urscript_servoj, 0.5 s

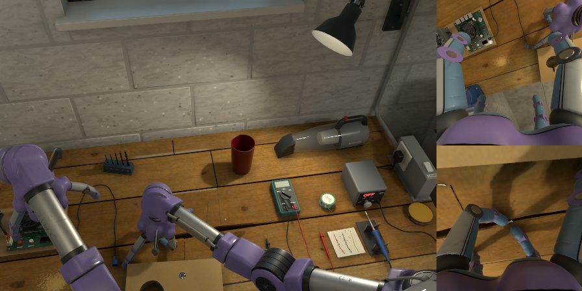R joints 53 -17 40 22 -107 43, 765 -57 863, 12 -1 -99, 99 7 12, 15, tips 0 -18 163, 146 0 157, 0 17 162, -143 0 160. L joints 85 -3 31 56 -136 138, 826 196 1199, 16 -9 -98, -15 -99 6, 195, tips 0 110 179, 110 0 179, 0 -110 179, -110 0 179. Camera 82 291 2154, 50 -45 -74, -66 -75 1
servoj([0.9298, -0.2950, 0.6983, 0.3810, -1.8589, 0.7419]) # right
rq_move(236) # right
set_thumb([0.000, -0.018, 0.163]) # right
set_index([0.146, 0.000, 0.157]) # right
set_middle([0.000, 0.017, 0.162]) # right
set_ring([-0.143, 0.000, 0.160]) # right
servoj([1.4799, -0.0525, 0.5475, 0.9715, -2.3766, 2.4039]) # left
rq_move(0) # left
set_thumb([0.000, 0.110, 0.179]) # left
set_index([0.110, 0.000, 0.179]) # left
set_middle([0.000, -0.110, 0.179]) # left
set_ring([-0.110, 0.000, 0.179]) # left

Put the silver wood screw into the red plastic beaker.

servoj([0.9298, -0.2953, 0.7001, 0.3840, -1.8641, 0.7443]) # right
rq_move(248) # right
set_thumb([0.000, -0.012, 0.163]) # right
set_middle([0.000, 0.012, 0.163]) # right
set_ring([-0.147, 0.000, 0.156]) # right
servoj([1.4802, -0.0524, 0.5466, 0.9711, -2.3759, 2.4034]) # left
